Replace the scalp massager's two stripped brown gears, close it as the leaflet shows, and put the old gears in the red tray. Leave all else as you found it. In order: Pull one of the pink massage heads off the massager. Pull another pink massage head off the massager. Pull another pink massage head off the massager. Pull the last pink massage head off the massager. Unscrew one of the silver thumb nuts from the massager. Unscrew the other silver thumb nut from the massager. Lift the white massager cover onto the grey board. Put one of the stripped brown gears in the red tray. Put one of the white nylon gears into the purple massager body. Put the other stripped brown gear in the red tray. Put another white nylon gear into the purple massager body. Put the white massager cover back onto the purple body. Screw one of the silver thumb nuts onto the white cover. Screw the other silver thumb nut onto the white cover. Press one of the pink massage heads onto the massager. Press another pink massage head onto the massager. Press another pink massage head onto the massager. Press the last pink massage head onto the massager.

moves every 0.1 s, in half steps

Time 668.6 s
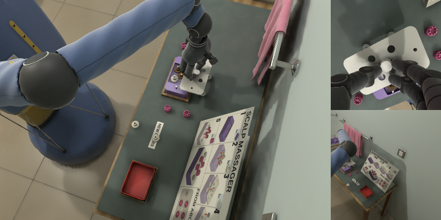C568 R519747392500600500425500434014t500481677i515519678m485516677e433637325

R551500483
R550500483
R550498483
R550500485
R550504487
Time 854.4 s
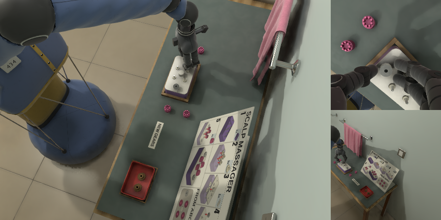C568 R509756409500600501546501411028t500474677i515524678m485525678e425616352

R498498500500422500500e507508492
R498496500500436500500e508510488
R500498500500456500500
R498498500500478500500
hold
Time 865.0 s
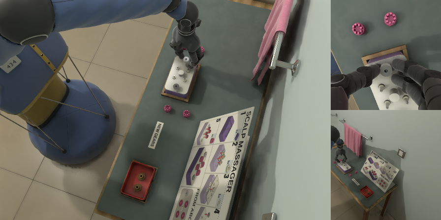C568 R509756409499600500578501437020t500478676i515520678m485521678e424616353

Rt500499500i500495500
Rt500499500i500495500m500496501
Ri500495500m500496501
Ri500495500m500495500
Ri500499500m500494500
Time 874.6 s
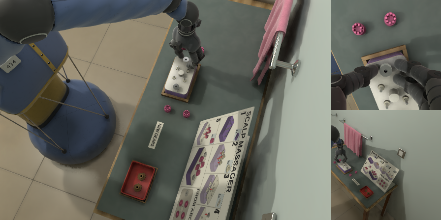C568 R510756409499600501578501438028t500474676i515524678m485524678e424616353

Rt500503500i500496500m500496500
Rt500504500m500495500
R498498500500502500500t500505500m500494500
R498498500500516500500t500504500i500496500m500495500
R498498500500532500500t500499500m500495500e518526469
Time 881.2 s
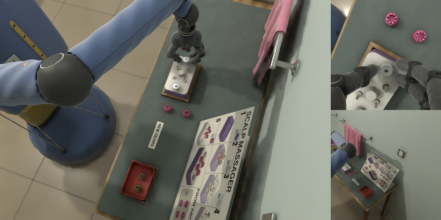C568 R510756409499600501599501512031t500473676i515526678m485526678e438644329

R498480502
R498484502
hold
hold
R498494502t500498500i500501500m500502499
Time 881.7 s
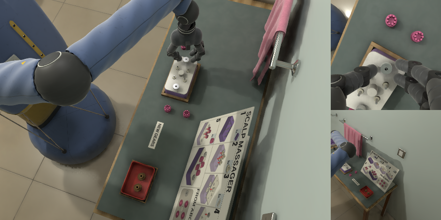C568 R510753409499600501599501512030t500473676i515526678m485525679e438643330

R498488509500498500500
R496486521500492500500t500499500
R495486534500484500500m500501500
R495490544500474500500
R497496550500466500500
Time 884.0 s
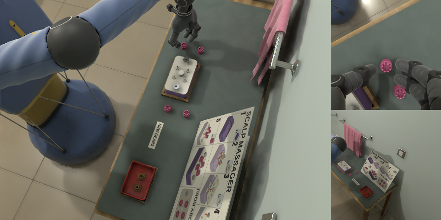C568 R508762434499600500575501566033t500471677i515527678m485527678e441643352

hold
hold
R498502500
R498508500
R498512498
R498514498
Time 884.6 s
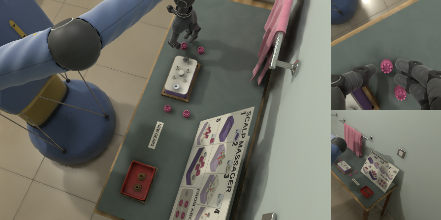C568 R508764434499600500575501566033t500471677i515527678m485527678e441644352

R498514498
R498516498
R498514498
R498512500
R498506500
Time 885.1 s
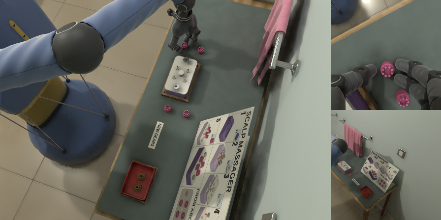C568 R508768434499600500575501566033t500471677i515527678m485527678e443647352

R498504500
R498502500
R498502500
hold
hold
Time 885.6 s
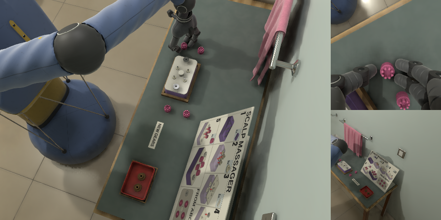C568 R508770434499600500575501566033t500471677i515527678m485527678e443648352

hold
Rt500505500i500496500m500496500
hold
Rt500505500i500496500m500496500
Rt500505500i500496500m500496500
Rt500505500i500496500m500496500
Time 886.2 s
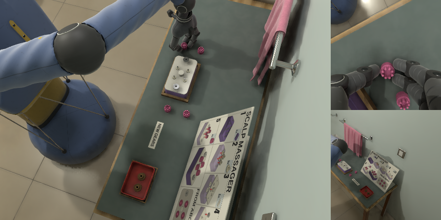C568 R508769434499600500575501566021t500478677i515521678m485522678e443648352

Rt500505500i500496500m500496500
Rt500499500i500499500m500496500
Rt500503499i500499500m500499500
Rt500507497i500495498m500496498
Rt500512495i500492497m500493497
Rt500512495i500492497m500492497
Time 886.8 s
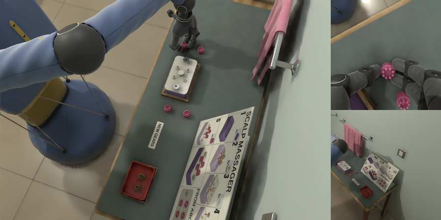C568 R508769434499600500575501566017t500481676i515520678m485520678e443648352

Rt500511496i500492497
hold
hold
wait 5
R498496500
R498494500
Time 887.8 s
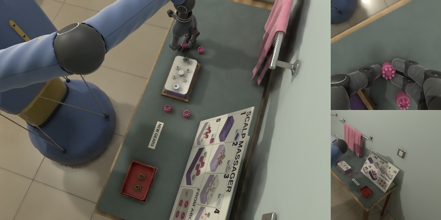C568 R508769434499600500575501566016t500482676i515520677m485520678e443648352

R498492500
R498490500
R498486500
R498478498
R498470498
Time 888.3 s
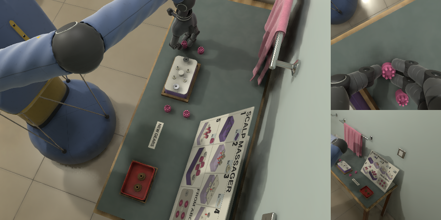C568 R508767434499600500575501566016t500482676i515520677m485520678e442646352

R500458498e489476505
R499450496
R497444495
R494444489
R492456473
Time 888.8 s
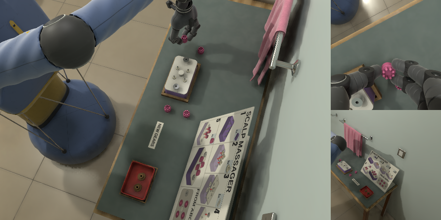C568 R508754433499600500575500566016t500482676i515520677m485520678e439639351

R488470455
R486486446e488484455
R486492444
R486496446
R486496444
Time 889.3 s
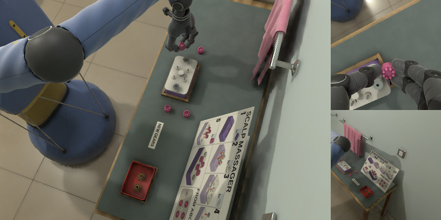C568 R505750421499600500575500566016t500482676i515520677m485520678e435634338

R486496444
R486496446
R486496448e485492458
R487496452
R489500461
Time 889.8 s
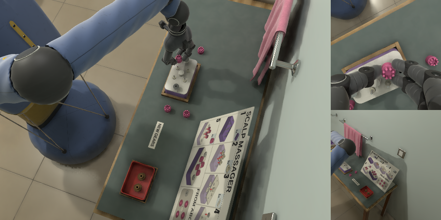C568 R502750405499600500575500566016t500482676i515520677m485520678e431632325

R492504471
R495508485
R497508497
hold
hold
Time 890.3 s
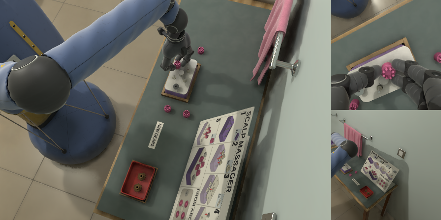C568 R501752401499600500575501566016t500482676i515520677m485520678e430633321

hold
Rt500509497i500491497m500491497
hold
hold
R499500504
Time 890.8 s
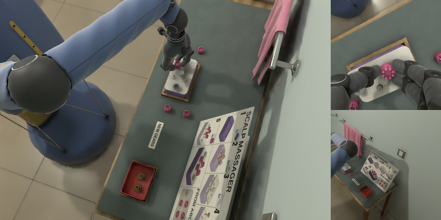C568 R501752401499600500575501566016t500481676i515519677m485519677e430633322

hold
R500498502
hold
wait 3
R498500500
hold
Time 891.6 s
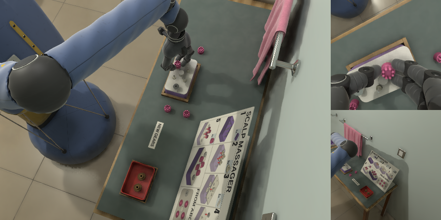C568 R501752401499600500575501566016t500481676i515519677m485519677e431634322

R500502500
R500502502
R498502502
R498502502
hold
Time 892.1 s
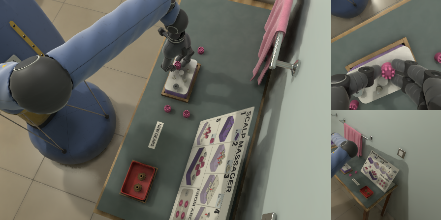C568 R501753401499600500575501566016t500481676i515519677m485519677e431634322

R498502500
hold
R498502502
R498502502
R498502502
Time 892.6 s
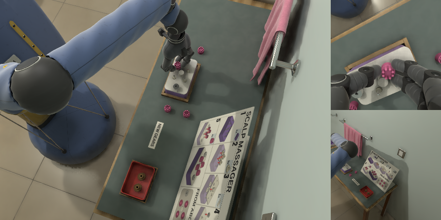C568 R501754401499600500575501566016t500481676i515519677m485519677e431635321

R500502500
R500504500
hold
R498498502
hold
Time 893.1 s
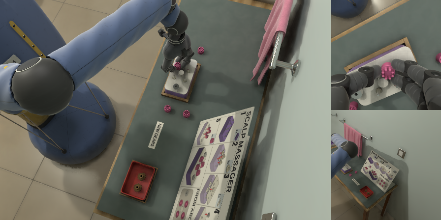C568 R501755401499600500575501566016t500481676i515519677m485519677e431635321

Ri500493498
hold
hold
hold
hold
hold
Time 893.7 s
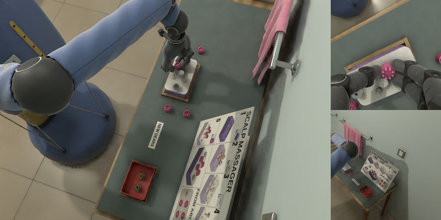C568 R501755401499600500575501566016t500481676i515519677m485519677e431635321

R500500500
R500502500
R498502502
R498502502
R498504502
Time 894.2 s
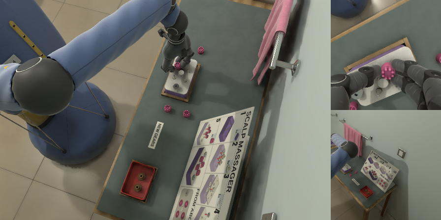C568 R501755401499600500575501566016t500481676i515519677m485519677e431635321

hold
R498506502
hold
R500506500
R500506502
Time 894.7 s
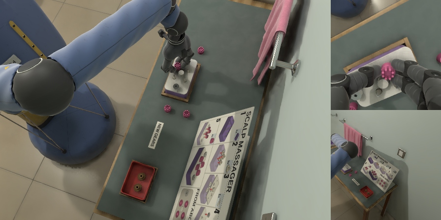C568 R501756401499600500575501566015t500481676i515518677m485518677e432636321

R500508502
hold
R498506500
hold
R498508502
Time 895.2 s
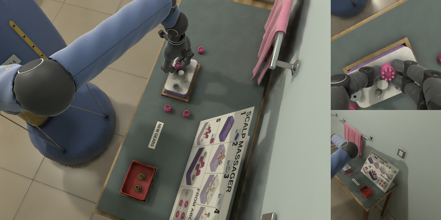C568 R501756401499600500575500566014t500482676i515518677m485518677e432637321

R498508502
R498510500
hold
hold
Rt500507498
Ri500494499
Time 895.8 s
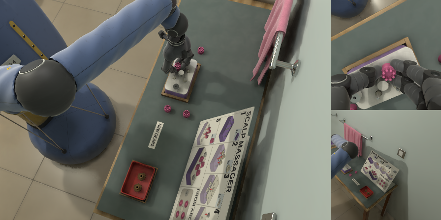C568 R501757401499600500575501566010t500484675i515517677m485516676e432637321

Rt500506498i500495499m500496499
R498502502t500503499i500498499m500498499
R498500502t500499500i500501500m500501500
R498496502t500498500i500502500m500502500
R498494502t500497500i500503500m500503500
R498490502
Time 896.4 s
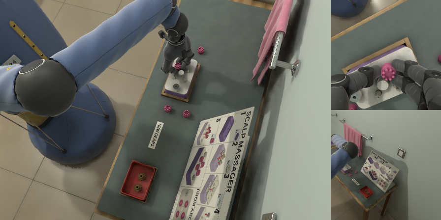C568 R501757401499600500575501566016t500481675i515519677m485519676e432637321

R498488502
R498490500
hold
hold
R498496502t500498500i500502500m500503501
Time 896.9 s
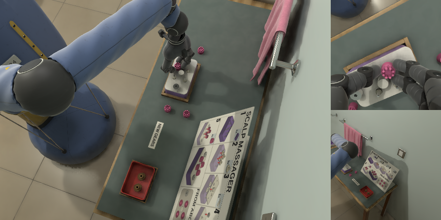C568 R501756401499600500575501566019t500480676i515521677m485521677e432636321

R498494502t500507498i500495499m500496500
R498494502t500516494i500488496m500489497
Rt500522491i500483494m500483494
hold
Rt500520491i500483494m500484494
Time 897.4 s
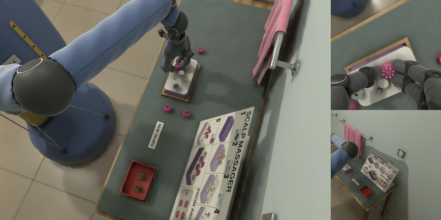C568 R501755401499600500575501566014t500483675i515520677m485519677e432636321

hold
hold
Rt500520491
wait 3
R498500502
hold
R498502502
hold
R498504502
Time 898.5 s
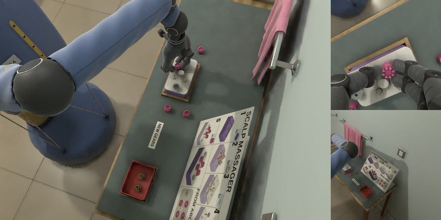C568 R501755401499600500575501566014t500483675i515519677m485519677e432636321

hold
R500506502
hold
R498506502
R498508502
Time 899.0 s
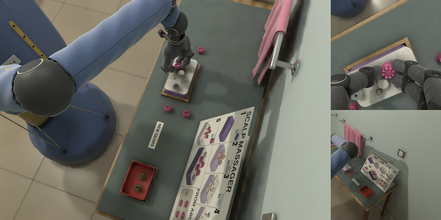C568 R501756401499600500575501566014t500483675i515519677m485518677e432636321

hold
R498508502
hold
R498510502
hold
R498510502
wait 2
R498508502
R498506502
R498504502
R498502502
R498500502
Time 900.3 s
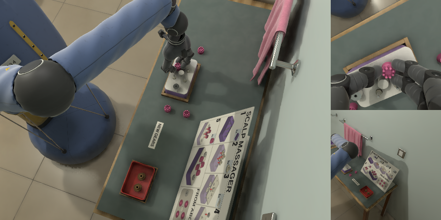C568 R501756401499600500575501566014t500483675i515519677m485518677e432637321

hold
hold
hold
hold
hold
hold
hold
hold
R498498502
R498496502
hold
hold
hold
hold
hold
hold
hold
R498496502
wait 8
Rt500510496i500491497m500492497
Rt500499500i500499500m500499500
Rt500499500i500501500m500501500
R498496502t500498500i500503500m500503500
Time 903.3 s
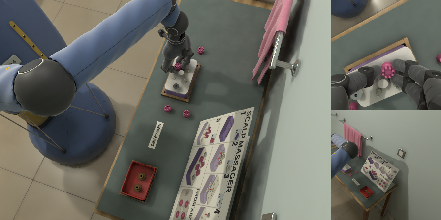C568 R501755401499600500575501566017t500481676i515520678m485519677e432636321

Rt500498500
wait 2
Ri500499500
R500496500
R500494500
R498488502t500499500
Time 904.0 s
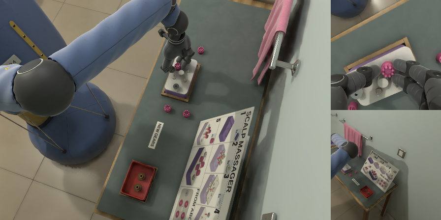C568 R501755401499600500575501566021t500478676i515522677m485522677e432636321

R498484502
R498482502t500498500i500501500e495488507
R500480500t500498500i500502500m500501500
R498484500t500498501m500502501
R498492500t500498501
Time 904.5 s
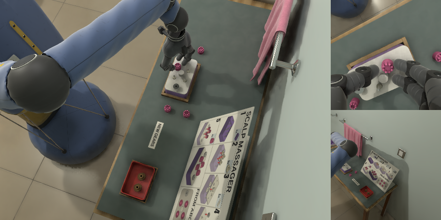C568 R501751401499600500575501566025t500476676i515523677m485523677e430633322

hold
hold
Ri500501501e506510499
Re510524492
R498498502e515536486
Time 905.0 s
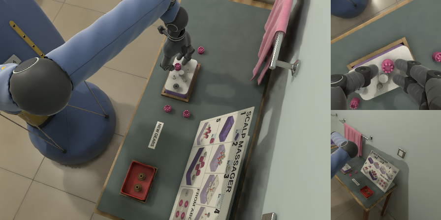C568 R501751401499600500575501566027t500475677i515525678m485524678e431635321

Re517540484
Rt500497500i500502500m500503500e514530489
R501496504
R504490507e499488515
R506488511e495476526
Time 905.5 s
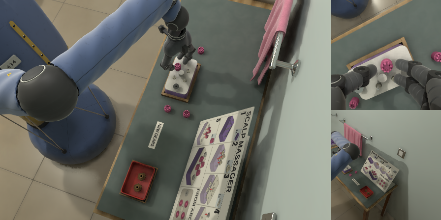C568 R502750401499600500575501566032t500472677i515526678m485526678e433639319

R512486516500496500500
R519490522500486500500e504488538
R527494529500476500500
R530496536500468498500
R530498536500464498500
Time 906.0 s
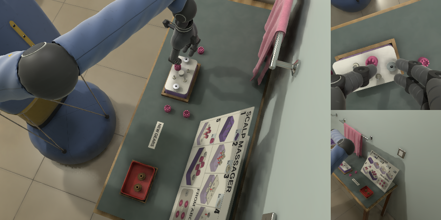C568 R508748408499600500561501579032t500472677i515527678m485527678e433635330

R530500536500464500500
R533498538500464500500
R533498538500464498500
R532496536500464498500
R530498536500464498500e505498562
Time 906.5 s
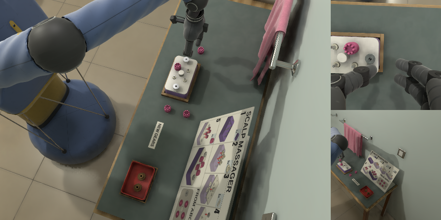C568 R517748418499600499531501595032t500472677i515527678m485527678e436634346

R532500536500464498500
R532502536500464498500
R530506536502464500500e513526548
R525518531502468498500e523546532
R520530524500476498500e533568511
